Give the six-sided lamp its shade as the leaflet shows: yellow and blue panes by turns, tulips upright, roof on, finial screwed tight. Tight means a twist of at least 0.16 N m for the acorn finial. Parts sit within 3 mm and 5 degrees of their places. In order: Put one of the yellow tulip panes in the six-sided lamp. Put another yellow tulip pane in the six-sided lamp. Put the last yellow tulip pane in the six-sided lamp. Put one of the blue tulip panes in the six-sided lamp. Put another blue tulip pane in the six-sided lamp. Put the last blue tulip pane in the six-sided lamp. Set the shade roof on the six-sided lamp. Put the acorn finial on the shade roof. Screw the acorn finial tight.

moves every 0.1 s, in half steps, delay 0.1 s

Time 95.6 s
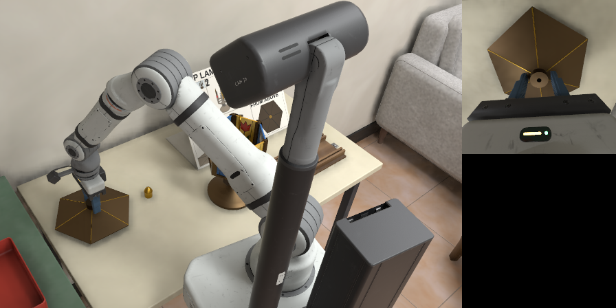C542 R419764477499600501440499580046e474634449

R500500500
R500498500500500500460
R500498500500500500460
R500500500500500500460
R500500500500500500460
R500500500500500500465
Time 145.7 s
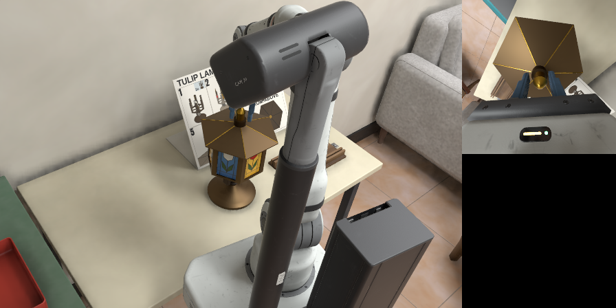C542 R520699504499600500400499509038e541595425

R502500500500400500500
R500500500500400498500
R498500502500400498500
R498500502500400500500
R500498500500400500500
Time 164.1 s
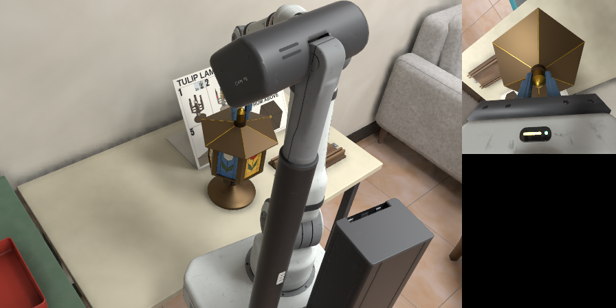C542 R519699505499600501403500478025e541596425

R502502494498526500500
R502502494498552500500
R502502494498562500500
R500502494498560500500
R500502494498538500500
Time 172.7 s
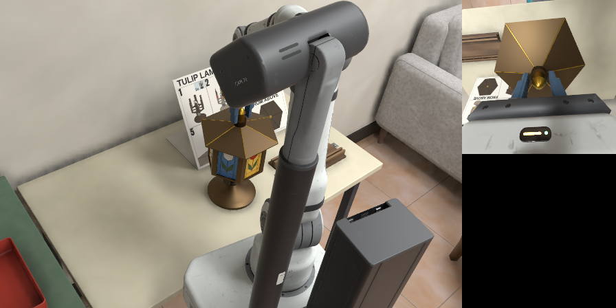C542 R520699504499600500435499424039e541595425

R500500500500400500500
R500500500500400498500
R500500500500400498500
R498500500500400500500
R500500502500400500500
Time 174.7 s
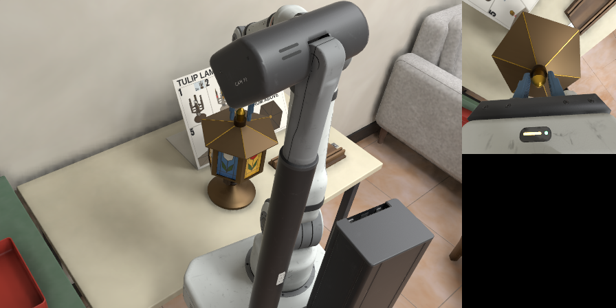C542 R520699504500600500600500497034e541596425

hold
R500498500500500500496
hold
R500500500500500500496
hold
R500500500500500500496
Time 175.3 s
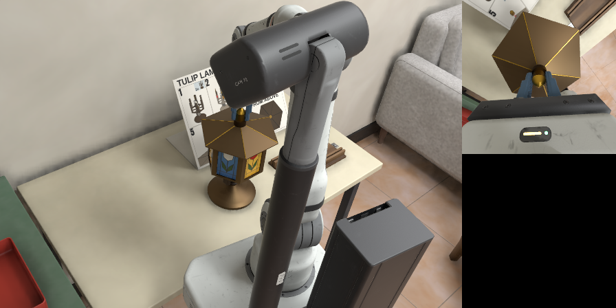C542 R520699504500600500600500497025e541595425

hold
R500500500500500500496
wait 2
R500500500500516500500
R500500500500532500500
R500500500500538500500
R502500500500540500500
R502500500500538500500
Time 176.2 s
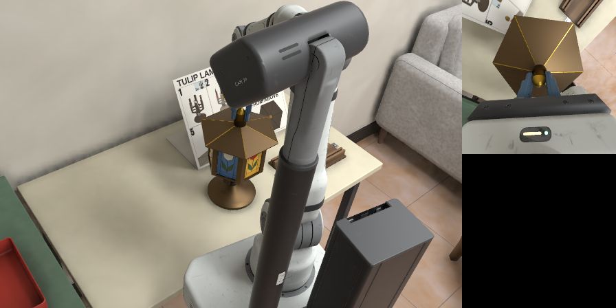C542 R520699504500600500598500478025e541596425

R500500500500536500500
R502500500500522500500
hold
hold
R502500500500516500500
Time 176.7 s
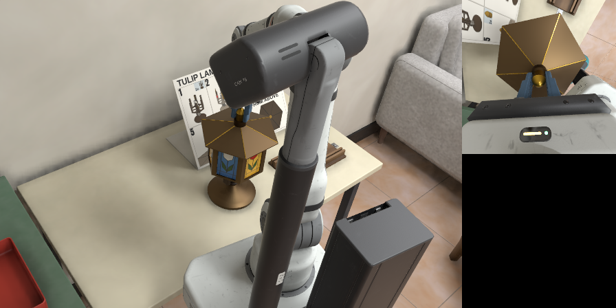C542 R520699504500600500589500455025e541596425

R502500500500532500500
R502500500500538500500
R502502500500538500500
R502502500500538500500
R504502500500536500500
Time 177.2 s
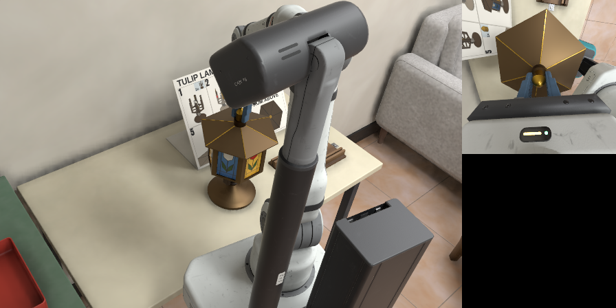C542 R520699504500600500574500433025e541596425

R504502498500522500500
R504502498500508500500
hold
hold
R504502500498516500500
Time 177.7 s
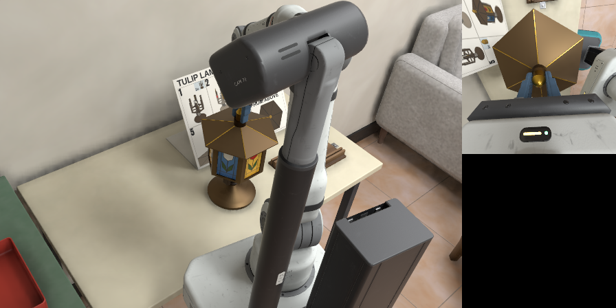C542 R520699504500600500562500421025e541595425

R504502500498532500500
R504502500500538498500
R504502500500538498500
R504502500500538500500
R504502498500536500500
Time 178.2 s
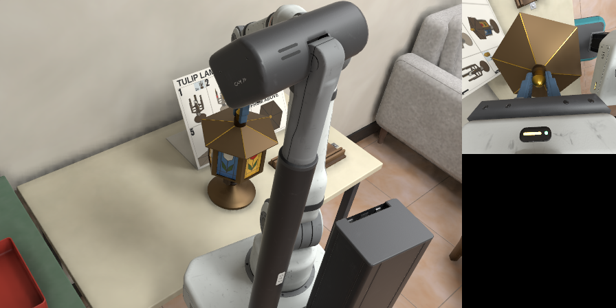C542 R519699504500600500536500407025e541596425

R504502498500522500500
hold
hold
R504502498500516500500
R504502498500532500500
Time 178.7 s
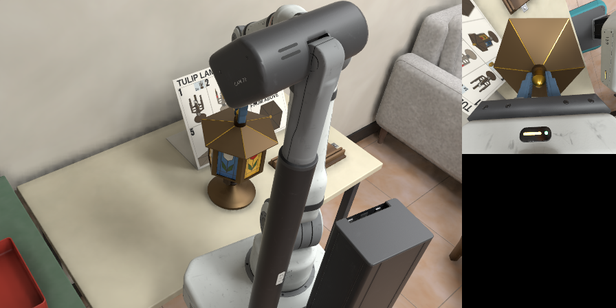C542 R519699504500600500521500402025e541596425

R506502498500538500500
R506502498498538498500
R504502498498538498500
R504502498500536500500
R504502498500524500500
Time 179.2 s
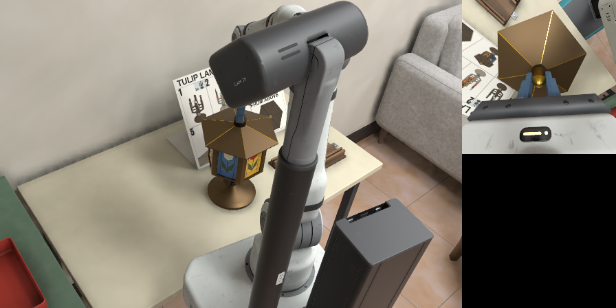C542 R519699504500600499489499401025e541596425

hold
hold
hold
R504502498500514500500
R504500498500532500500
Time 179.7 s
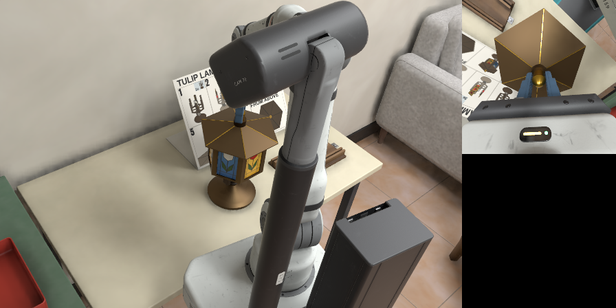C542 R519699504500600500479500402025e541596425

R504500496498538500500
R504500496498538500500
R504502496500538500500
R502502498500536500500
R502502498498522498500
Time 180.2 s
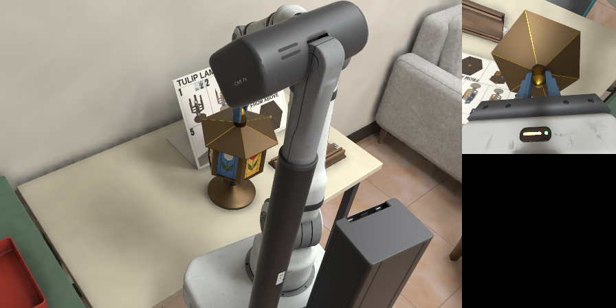C542 R519699504499600500448500415025e541596425

hold
hold
R502500496500516500500
R502500496500532500500
R502502496500538500500
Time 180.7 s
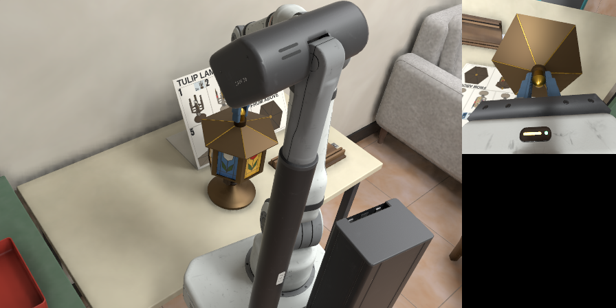C542 R519699505500600500434500425025e541596425

R502502496500538500500
R502502496500540500500
R500502496500538500500
R500502498498522500500
R500502498498508500500
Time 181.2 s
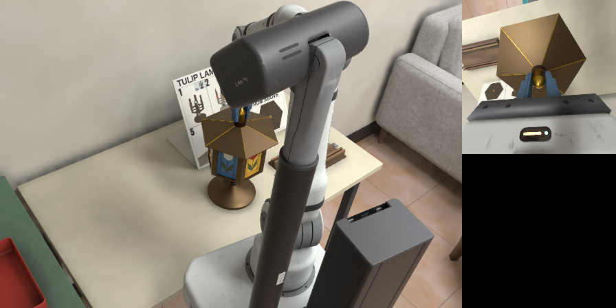C542 R520699504500600500413500450025e541596425

hold
hold
R500502498500508500500
R500502498500516500500
R500502498500518500500
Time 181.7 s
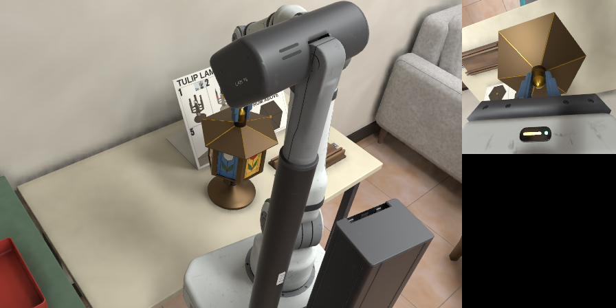C542 R520699504499600500411499455025e541596425

R500502498500520500500
R500502498500520500500
R500502498500518500500
R500502500500512500500
hold
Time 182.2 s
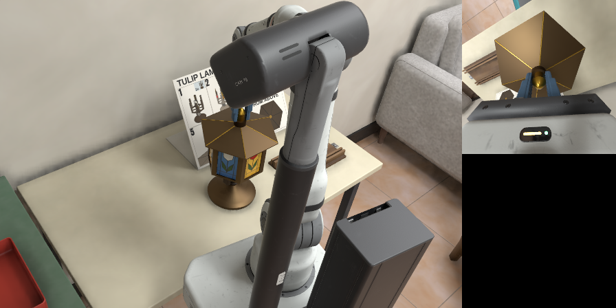C542 R520699504499600500404499470025e541595425

hold
R500502500500508500500
R498502500500516500500
R498502502500518500500
R500502502500518500500
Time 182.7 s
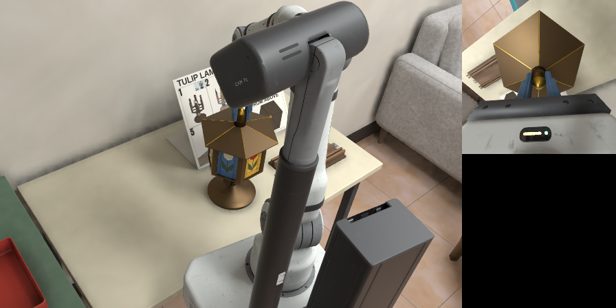C542 R519699504500600500402500479025e541596425

R500502500500520500500
R500502500500518500500
R500502500500512500500
hold
hold
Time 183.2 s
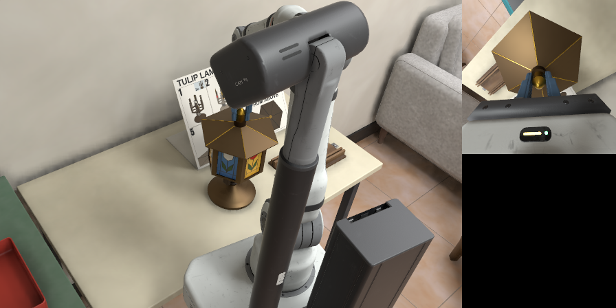C542 R519699504500600500400500493025e541596425

R500502500500500500515
R500502500500500500506
hold
hold
hold
R500498500500500500496
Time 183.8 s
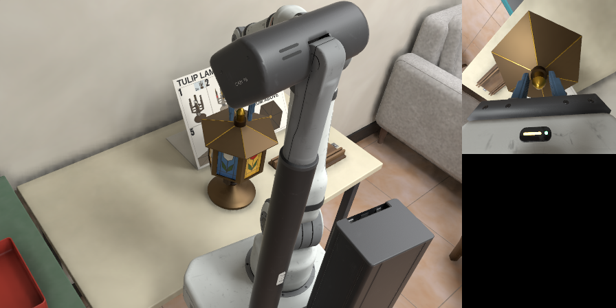C542 R519700504500600500400500493040e541596425

R500498500500500500496
hold
hold
hold
hold
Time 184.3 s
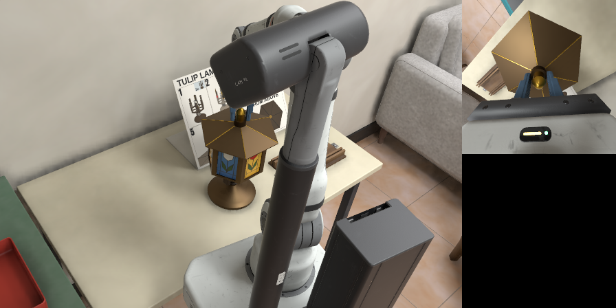C542 R519699504500600500400500493031e541596425

hold
R500498502500500500493
hold
R500500502500500500493
hold
R500500502500500500493
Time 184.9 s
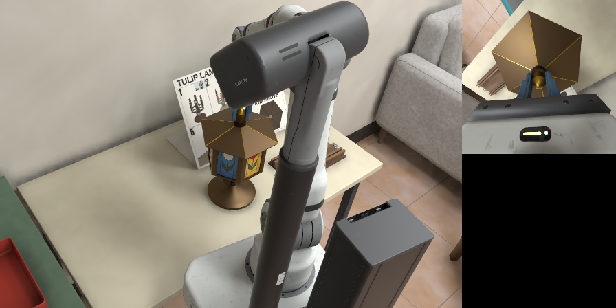C542 R519699504500600500400500493025e541596426

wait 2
R500498502500506500500
R498498502500512500500
R498498502500516500500
R500500502500518500500
R500500502500518500500
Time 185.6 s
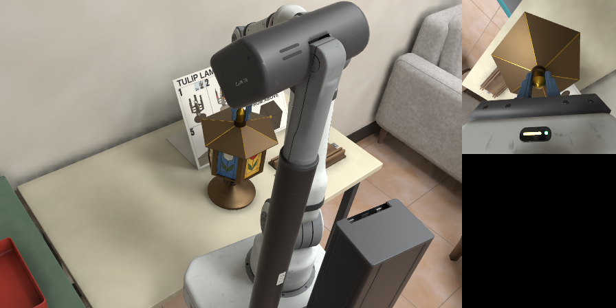C542 R519699504500600500400500501025e541596426

R500500500500516500500
R500500500500510502500
hold
R500498500500502500500
hold
hold
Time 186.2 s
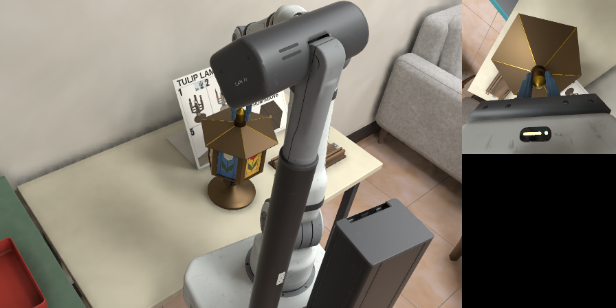C542 R519699505499600500401499510024e541596426

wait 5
R500498500500508500500
R500498500500514500500
R500498500500516500500
R500498500500516500500
R500498500500516500500
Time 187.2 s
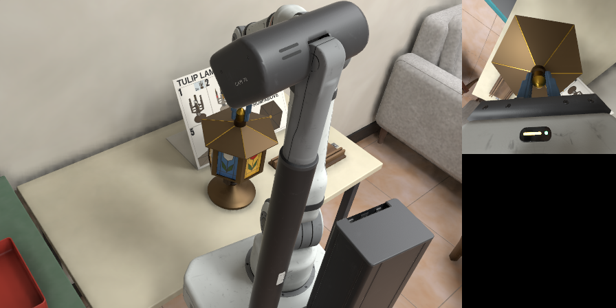C542 R519699505499600500401499517025e541596426

R500498498500516500500
R500498498500512500500
hold
hold
R500498500500508500500
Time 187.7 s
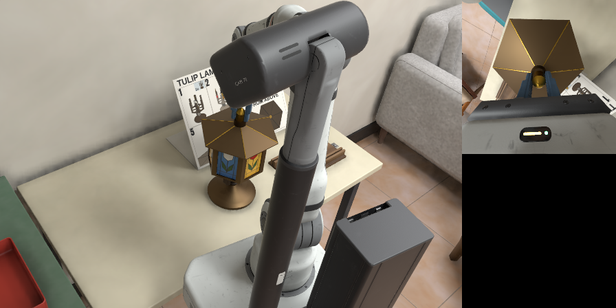C542 R519699505499600500404499527024e541596426

R500498498500514500500
R500498498500516500500
R500500500500516500500
R500498500500518500500
R500498500500516500500
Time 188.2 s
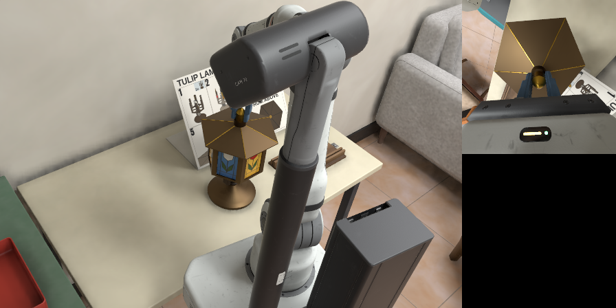C542 R519699505499600500407499536025e541596426

R500498500500510500500
hold
hold
R500498500500506500500
R500498500500512500500
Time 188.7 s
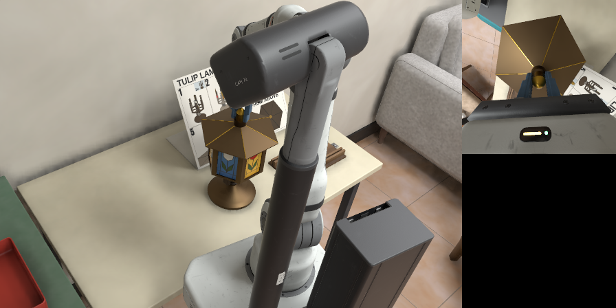C542 R519699505499600500410499543024e541596426

R500498500500514500500
R498498500500514500500
R498498500500514500500
R500498500500514500500
hold
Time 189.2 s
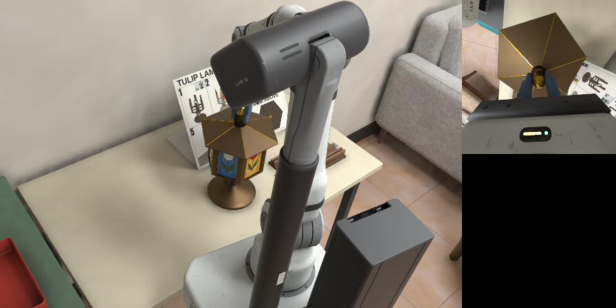C542 R520699505500600500415500552025e541596426

hold
R500498500500502500520
hold
hold
hold
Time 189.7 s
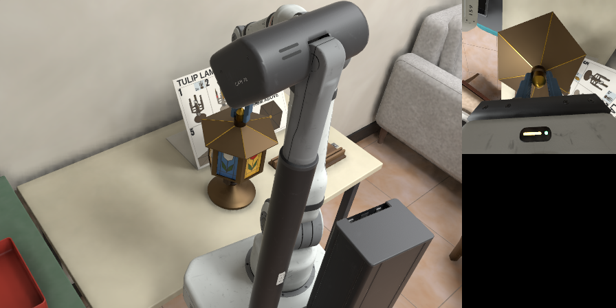C542 R519699505500600500417500556038e541596426

hold
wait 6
R500502500
hold
R500500500
hold
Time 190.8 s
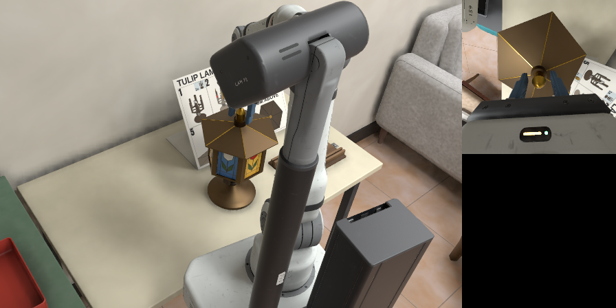C542 R520699505500600500417500556045e541596426

R500496500
R500482500
R498466498500500500508
R500446498
R504430498500500500521
R515422489
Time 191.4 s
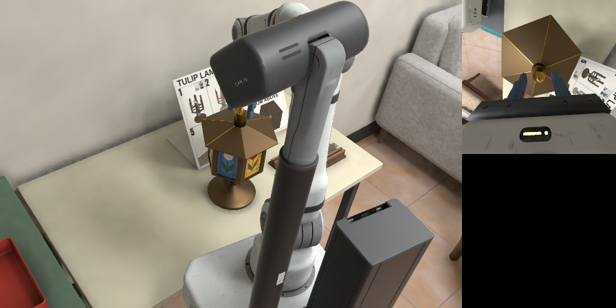C542 R519692504500600500417500556052e542595422

R526428474500500500518
R543450455
R556472442500500500518
R564484437
R564488437500500500518
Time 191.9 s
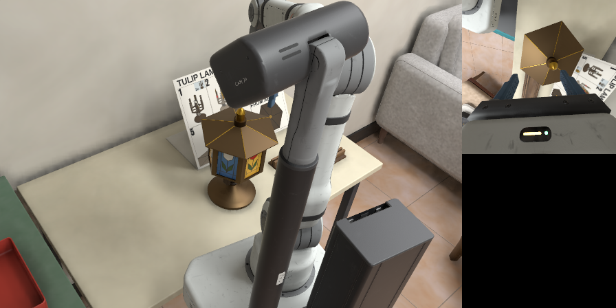C542 R528677496499600501417499556088e546595406

R560488440
R554488444498500498509
R543490455498500498500
R532492468
R519496483
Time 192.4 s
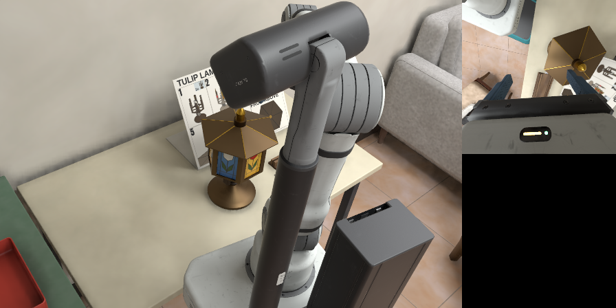C542 R544673480499600501417499556110e545598388

hold
R500500502
hold
hold
hold
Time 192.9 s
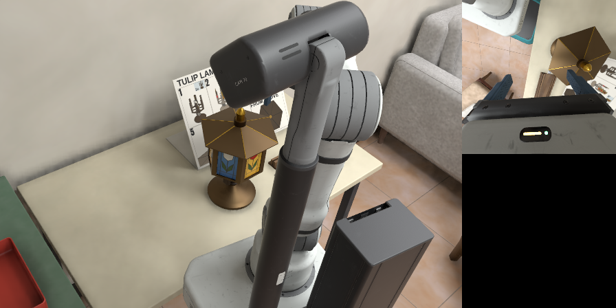C542 R546673478499600500417499556110e544598386

hold
hold
hold
hold
hold
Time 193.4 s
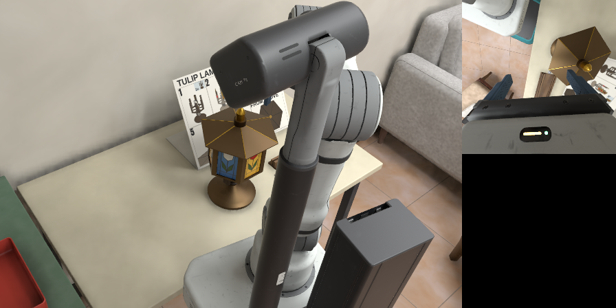C542 R546673478499600500417499556110e544598386

hold
hold
hold
hold
hold
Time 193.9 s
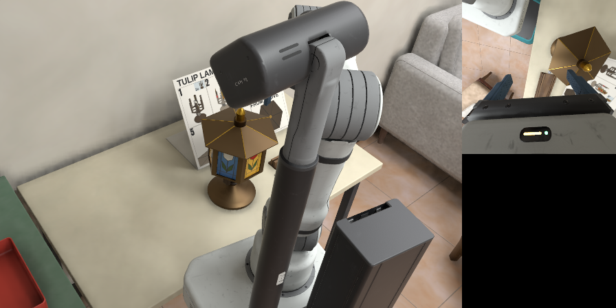C542 R546673478499600500417499556110e544598386

done
